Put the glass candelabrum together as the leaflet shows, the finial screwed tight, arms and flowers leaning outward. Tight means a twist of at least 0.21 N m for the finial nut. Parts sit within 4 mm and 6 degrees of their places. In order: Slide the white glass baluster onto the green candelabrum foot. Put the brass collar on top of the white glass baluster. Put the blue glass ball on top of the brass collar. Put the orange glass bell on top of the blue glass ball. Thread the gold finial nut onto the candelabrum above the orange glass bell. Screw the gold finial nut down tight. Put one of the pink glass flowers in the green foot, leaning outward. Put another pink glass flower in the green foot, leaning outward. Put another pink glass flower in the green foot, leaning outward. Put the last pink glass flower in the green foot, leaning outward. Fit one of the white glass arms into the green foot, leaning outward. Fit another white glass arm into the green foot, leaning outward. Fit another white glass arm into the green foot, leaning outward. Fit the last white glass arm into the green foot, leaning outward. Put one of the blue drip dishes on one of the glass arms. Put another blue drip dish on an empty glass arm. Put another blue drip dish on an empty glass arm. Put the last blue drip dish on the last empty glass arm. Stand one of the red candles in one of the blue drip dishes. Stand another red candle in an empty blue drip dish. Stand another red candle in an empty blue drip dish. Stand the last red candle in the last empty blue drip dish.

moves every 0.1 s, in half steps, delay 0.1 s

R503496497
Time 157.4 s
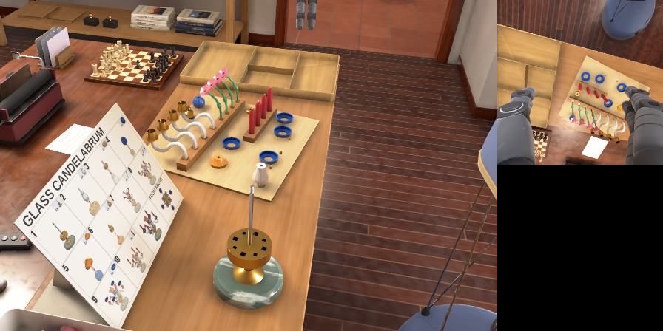C537 R545625608501600500497500400153t500408677i515590678m485590678e651517635

B501503503
B504512512
B507523524
R496496489 B510533536
B513543545
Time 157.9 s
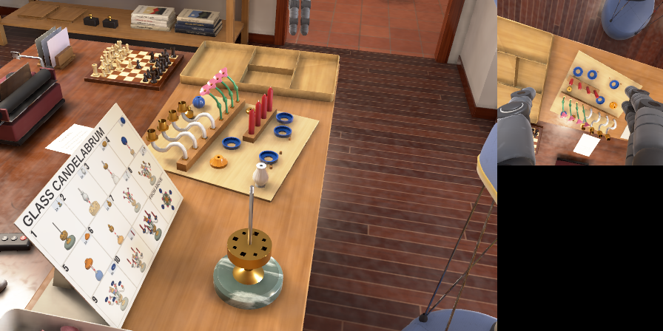C537 R537626593501600500503500400153t500408677i515590678m485590678e643517627

B516551553
B517556559
B517560562
B517561564
B517559562
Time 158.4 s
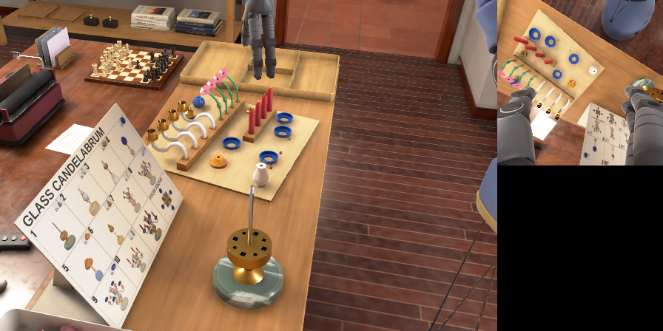C537 R507626524501600500524500403153t500408677i515590678m485590678e606517584

B516555558
B514549551
B512540542
B510530532
B506519521
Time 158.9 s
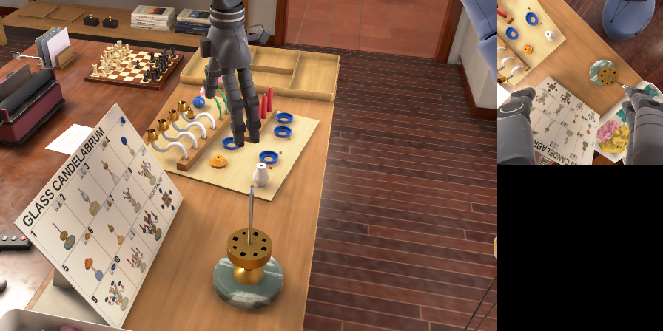C537 R496625464501600501542501409153t500408677i515590678m485590678e579517535

B502508509
hold
hold
hold
hold
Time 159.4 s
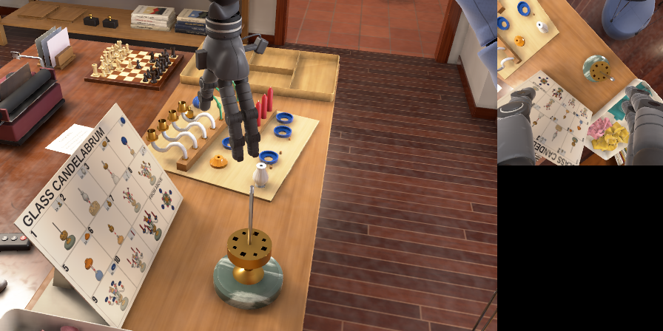C537 R494626452501600500545500411153t500408677i515590678m485590678e575517526

hold
hold
hold
hold
hold
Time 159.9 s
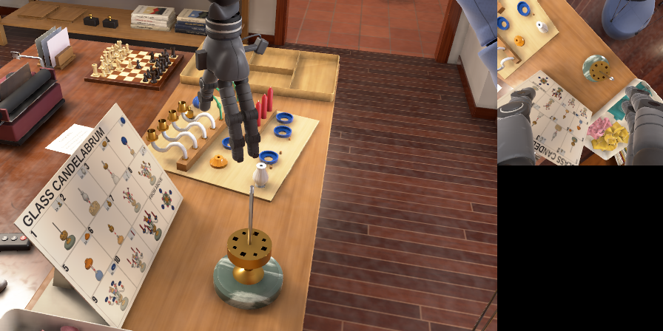C537 R494625452501600500545500411153t500408677i515590678m485590678e575517525

R507490508t500504500i500496500m500496500
R512484521t500512500i500488500m500488500
R518500541
R523524559t500510499i500490499m500490499
R528548574t500508499i500489499m500489499e532522550
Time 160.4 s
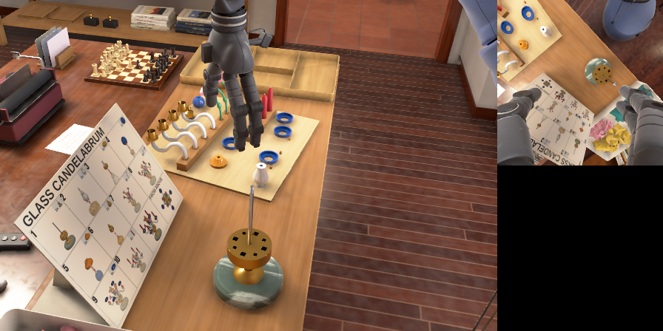C537 R497626459501600500545500411137t500420677i515579678m485579678e578518530

R530560582t500507500i500489500m500489500e538520551
R534566584t500506500i500488500m500488500e533540563
R534570584t500506500i500487500m500487500e527556572
R533574586502500501500t500507500i500488500m500488500e527562572
R533576586t500508500i500488500m500488500e529562566
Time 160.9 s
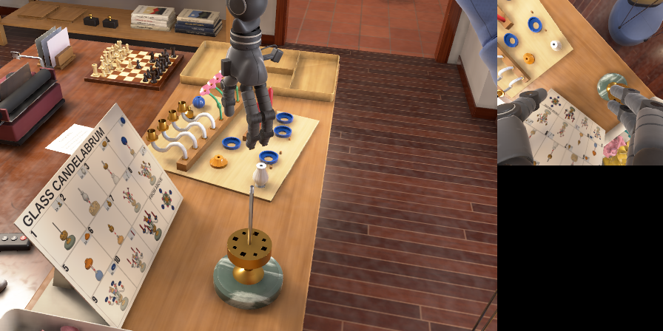C537 R505644482501600499545499411108t500430677i515561678m485561678e588528547

R532576583t500509500i500488500m500488500e532558561
R531576580t500509500i500488500m500488500e533550553
R530574578t500509500i500488500m500488500
R528572572t500510500i500488500m500488500
R524566562t500509500i500488500m500488500
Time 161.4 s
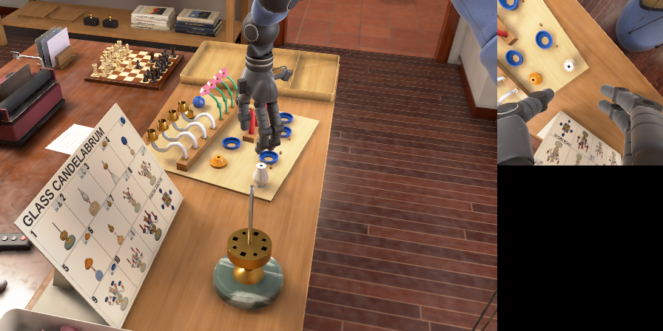C537 R512666505501600499545499411077t500443677i515543678m485543678e597543563

R520560551t500511500i500488500m500488500
R516550538t500512500i500488500m500488500
R512540527t500512500i500495500m500495500
R509528515t500512500i500495500m500495500
R506518507t500512500i500497500m500497500
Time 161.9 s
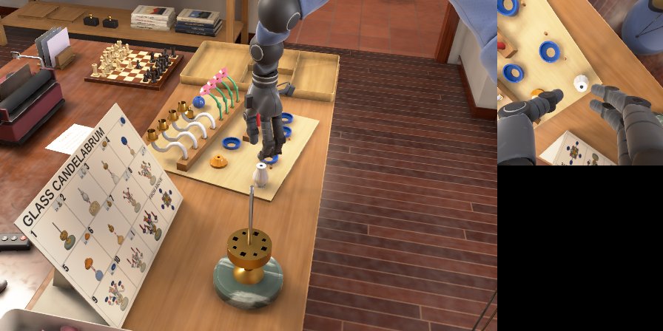C537 R516682517501600500545500411046t500460677i515528678m485528678e601549569

Rt500508500i500499500m500499500
R503500499499500502500t500507498i500493498m500493498
Rt500503500i500499500m500499500
Rt500506498i500496499m500496499
Rt500513497i500492498m500492498
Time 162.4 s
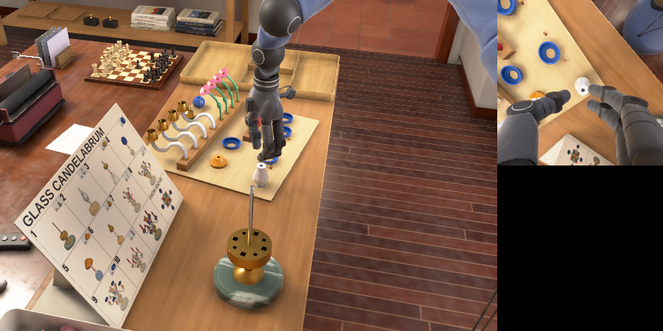C537 R517684518500600500545500411029t500472676i515523677m485523677e602550569

Rt500501500i500499500m500499500
Rt500497502i500504501m500504501
Rm500506502
Ri500504501
hold
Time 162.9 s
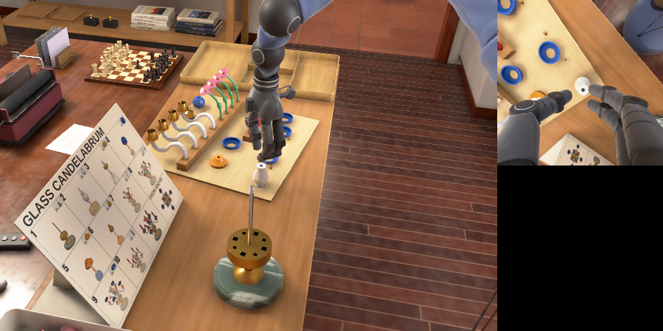C537 R517684517500600500545500411028t500474677i515524678m485524678e601550569

R503494497
R503492497
R503494497
hold
hold
R502514496
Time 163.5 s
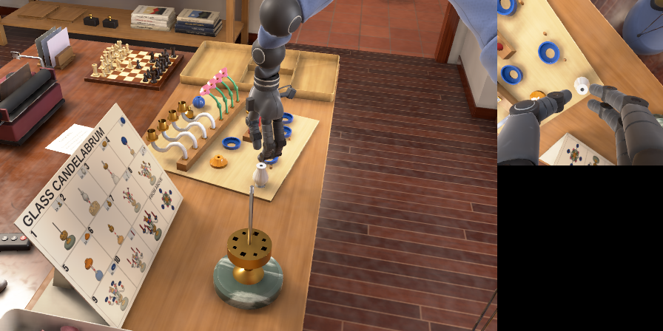C537 R517683517500600500545500411029t500474677i515525678m485524678e602550569

R502530492
R501538494
R503538499
R503530499
R503520497
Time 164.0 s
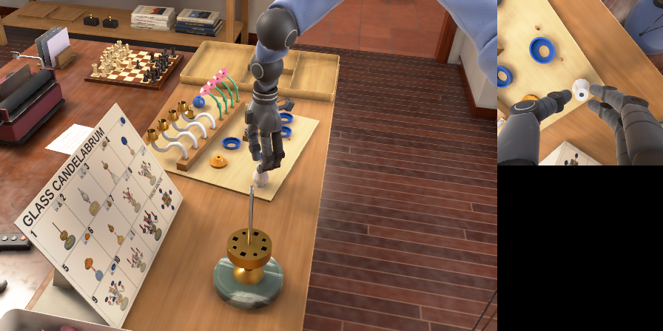C537 R517693516500600500545500411029t500474677i515525678m485525678e598555570

R503508499
R503500499
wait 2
Rt500504500i500496500m500496500
Rt500505500m500495500
Rt500505500i500495500m500495500
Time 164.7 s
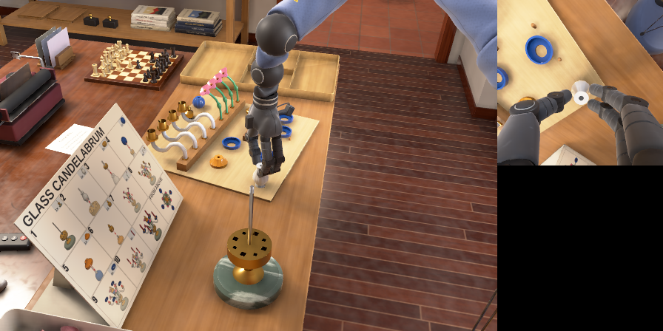C537 R517695516500600500545500411028t500474677i515524678m485524678e597557571

Rt500505500i500495500m500495500
Rt500505500i500496500m500495500
Rt500502500i500495500m500495500
Rt500499500i500495500m500500499
Ri500495500m500500499
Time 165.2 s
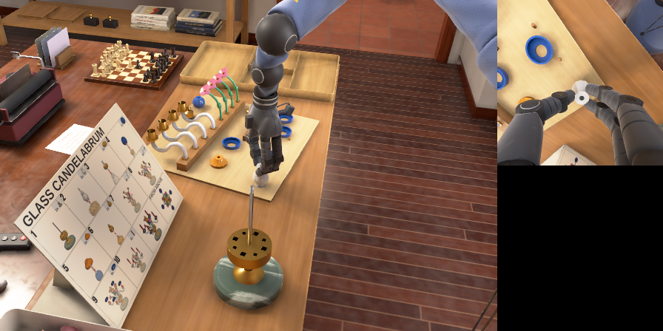C537 R517695516500600500545500411015t500480677i515518678m485518679e597557571

Rt500506498i500499499m500496499
Rt500510497i500498499m500493499
Ri500498498m500493498
Ri500496498
hold
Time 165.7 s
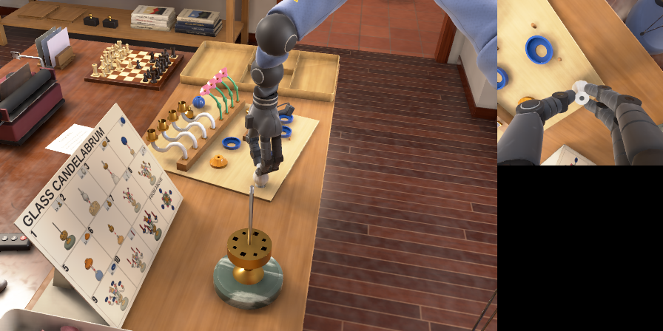C537 R517695516500600500545500411013t500482677i515516678m485518679e597557571

hold
R503480499t500508497m500492497
R503460499
R502444492i500496498
R500434480
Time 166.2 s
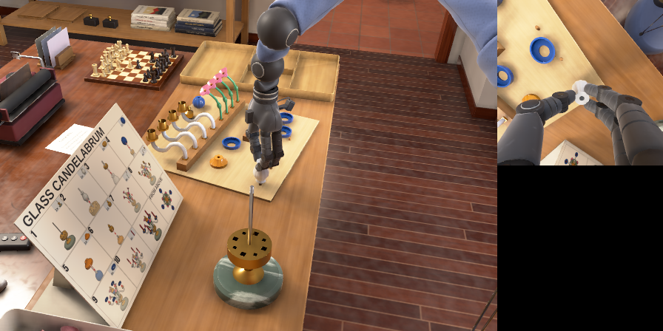C537 R517690516500600500545500411013t500482677i515516678m485517678e598555570

R497420459t500509496i500495498m500491497
R494410440t500510496i500494498e489472482
R493404424501498498500e479468475
R491402414e471466467
R489402409498498499500m500490497e469460462
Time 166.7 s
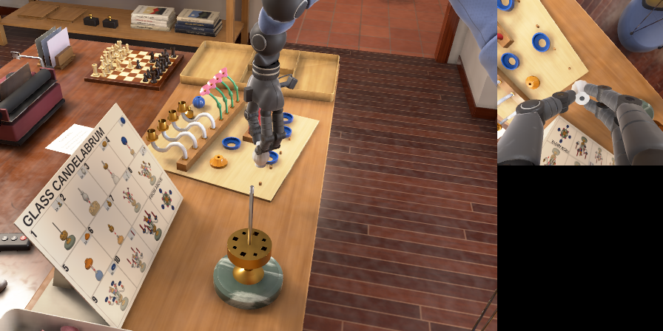C537 R515667501500600501546501411012t500482676i515516677m485518678e598546566

R489404409498498499500e470452455
R490406407e471446447
R490406407498498499500
R488404406
R488404406498498499500
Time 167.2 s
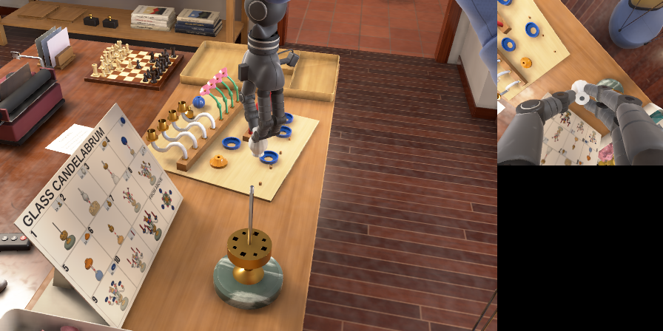C537 R512643478500600501547501412012t500482676i515516677m485517679e591530551

R489406405
R490408403497498501500
R489414400
R487426399498498499500
R487456404498498499500
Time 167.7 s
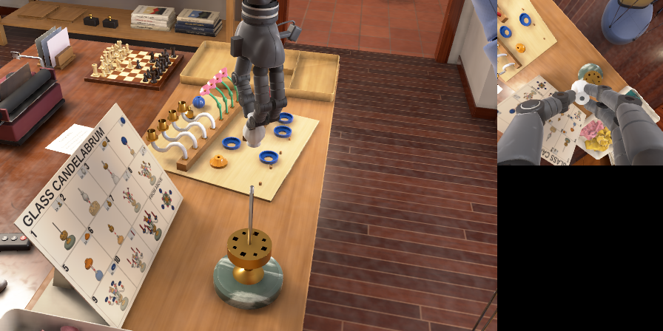C537 R508617449499600501549501413012t500482676i515516677m485517679e587512529

R488490415e450502460
R492522446e441534495
R496542474e451540511
R502538492
R504522495
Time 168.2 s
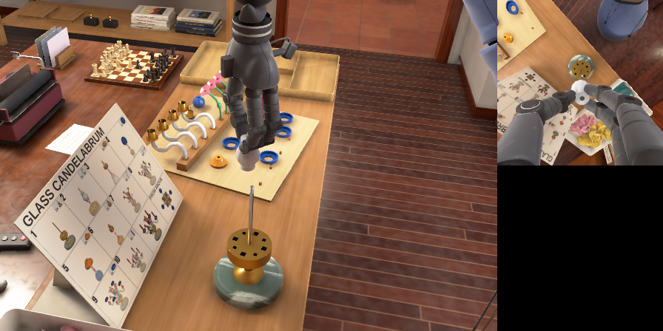C537 R505620433500600501549501413012t500482676i515516677m485517679e575511518

R506508496
R503500497
hold
hold
hold
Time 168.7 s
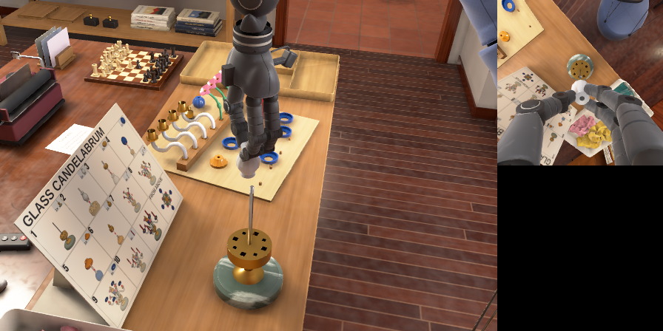C537 R505623432500600500549500413012t500482676i515516677m485517679e574513519

hold
hold
R508506502497500501500
R511516505495500502500
R514520508495500502500
R514520508494500504500
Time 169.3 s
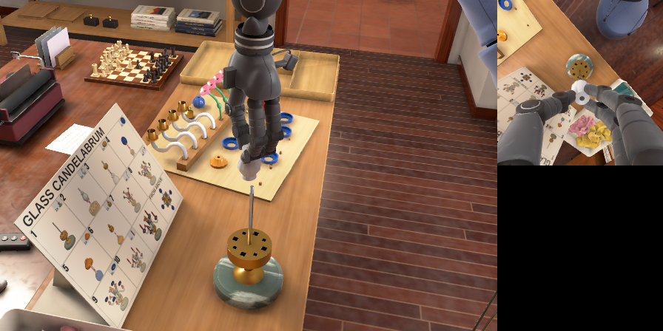C537 R506625433499600498549499413012t500482676i515516677m485517679e574515522

R511516505495500502500
R508508502
R505502498497500501500
hold
R504496502
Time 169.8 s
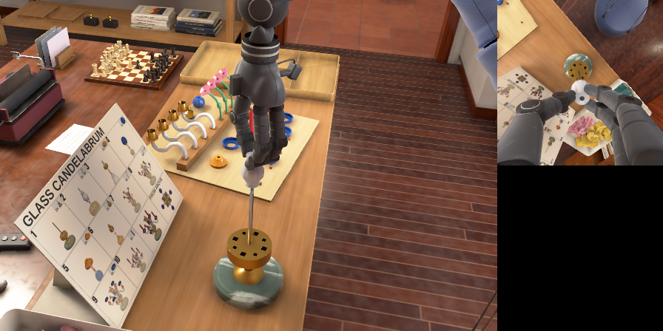C537 R508629434498600494549496413012t500482676i515516677m485517679e574520529

hold
hold
hold
R503498497
R504502500502500501500
R504506500t500509497m500489496
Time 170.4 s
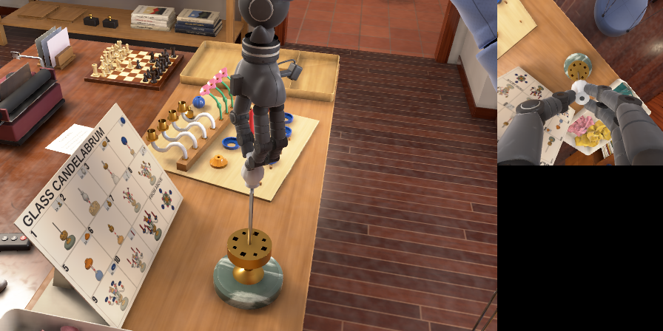C537 R508630435498600494549496413012t500482676i515516677m485517679e574521529

R503506499
R503506499
R503506499
R503506499
R503506499
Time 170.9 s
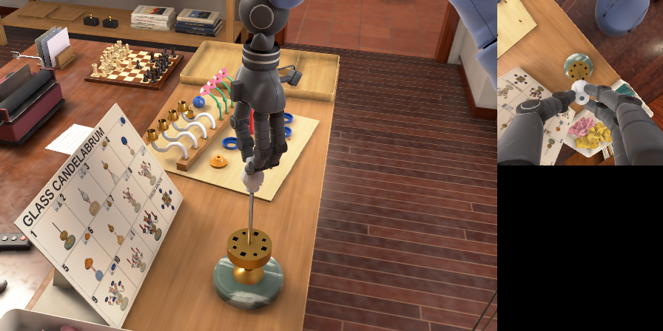C537 R508632435497600494549496413012t500482677i515516677m485517678e573521529

R503508499
R503508499
R503506499
R503504499
R504502500
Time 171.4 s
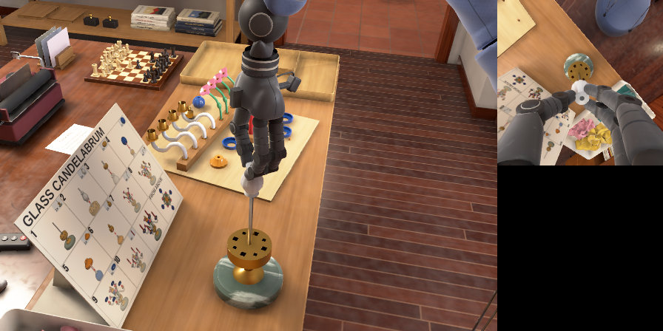C537 R508635435498600494549496413012t500482677i515516677m485517678e572522529

R505500498
hold
R503496499
hold
hold
R503514499
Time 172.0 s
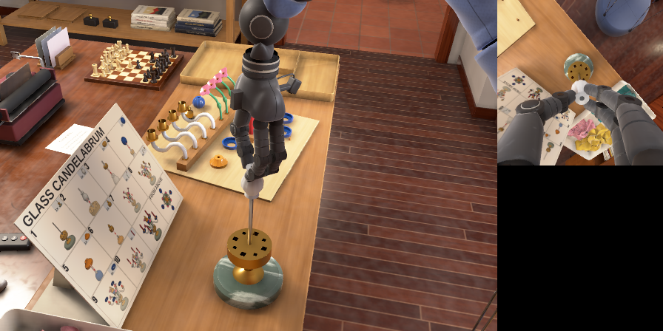C537 R508636435497600494549496413012t500482677i515516677m485517678e571523529

R503532499i500495499
R503546499
R503552499
R503554499
R503552499
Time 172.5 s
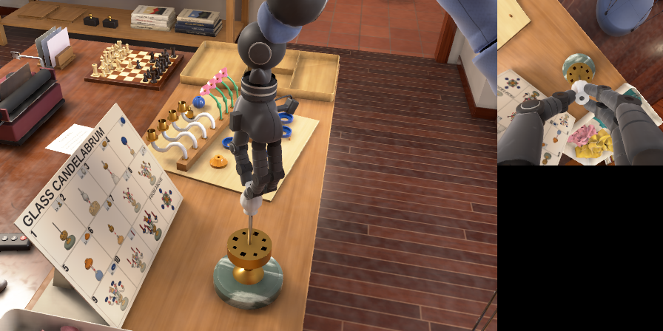C537 R508648435498600495549496413012t500482677i515516678m485517678e567526529

R504552500
R504552500
R502552501
R502548501
R503536499
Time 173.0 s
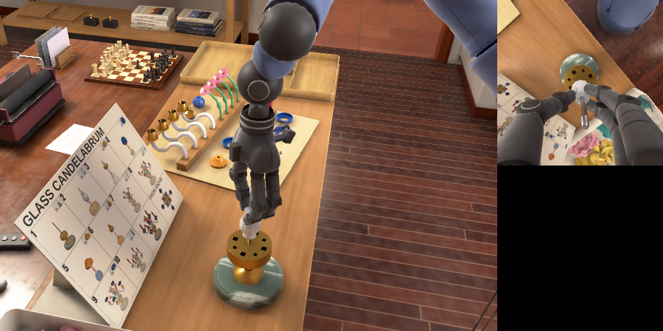C537 R508664435498600495549496413012t500482677i515516678m485517678e560533528

R503522499
R503508499
hold
hold
Rt500508497
Rt500498502i500506502m500501501
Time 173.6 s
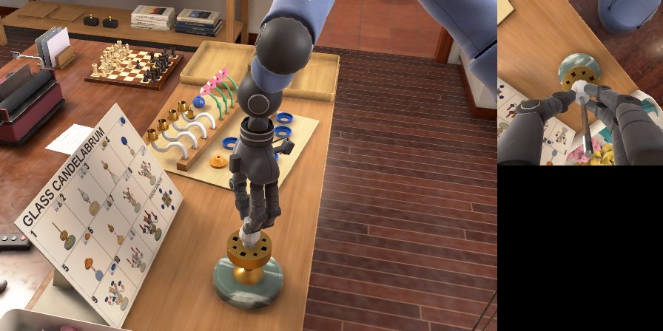C537 R508668435497600494549496413012t500482677i515516678m485517678e558535528

Rt500472508i500529507m500518505
Rt500443505i500559504m500552505
Rt500441501i500557501m500556502
Rt500457494i500537496m500551495
Rt500477494i500525494m500531493
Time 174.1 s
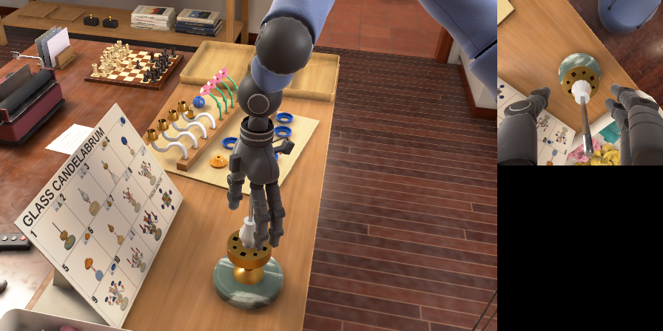C537 R508668435497600494549496413122t500425683i515572684m485567684e558535528

Rt500487495i500515495
Rt500492497
R503494499t500501498i500499498m500498499
R503480499t500511499i500489499m500489499
R504460500i500488500
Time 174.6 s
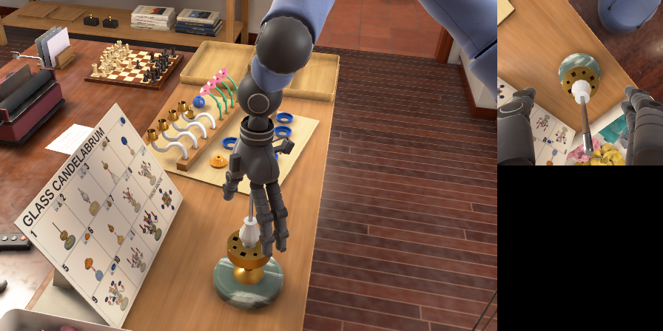C537 R508668435497600494549496413153t500410677i515587678m485587679e558535528

R504438500t500511500i500488500m500490500e521486512
R503420499t500508500i500488500m500489500e527480508
R501410498t500507500i500488500m500488500
R504408502t500506500i500488500m500489500
R504416524501506498500t500506500i500488500m500489500
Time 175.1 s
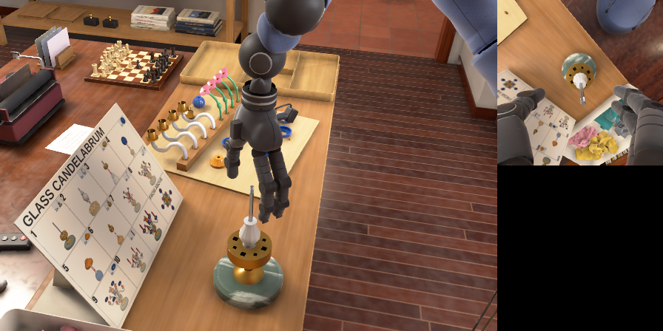C537 R508648435497600494549496413119t500426677i515567678m485568678e565529530

R505434555501512498500t500507500i500488500m500488500
R505468590501516498500t500508500i500488500m500488500
R506498617503520497500t500509500i500488499m500488500
R506516626503520497500t500509500i500488494m500488497
R506522622503518497500t500509500i500488489m500488492
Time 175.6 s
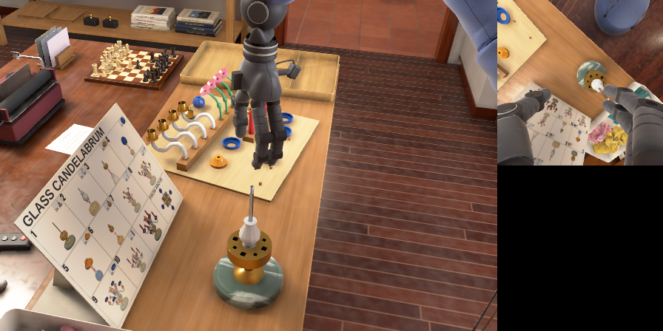C537 R509638458498600494537495407090t500438677i515549677m485551678e579531544

R507524613505516498500t500509500i500487484m500488486
R506524606504516500500t500509500i500489488m500488485e545532547
R506526606504516500500t500511495i500497493m500490490e564478518
R508526612505516498500t500512489i500497498m500497495e574434492
R509524619504516500500t500512485i500498499m500498499e566456500
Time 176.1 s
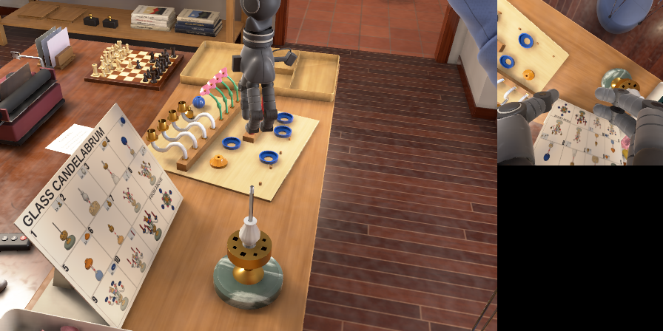C537 R509646489499600495522496403057t500453675i515533660m485532661e594540560

R507526624504516500500t500512487m500498500e554500522
R504530625503516499500t500507497m500498499e544518529
R504532625503518499500t500499504i500497499m500496499e537516524
R506528622504518500500t500497501i500499500m500499500e533512519
R507526620504516500500t500501495e527512517
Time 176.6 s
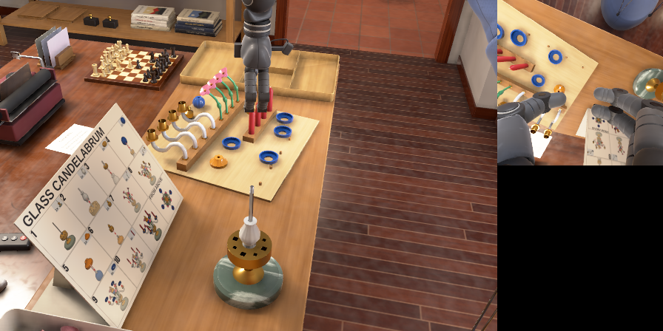C537 R510654524499600496506496400043t500464664i515530660m485529660e609537564

R506526622504516500500t500504494e522512514
R507528624504518500500m500501500e514512513
R505530623504518500500t500501499i500499500m500500499e508514512
R506530622504516500500t500501500i500501500m500501500e502516510
R506530622504516500500t500501500
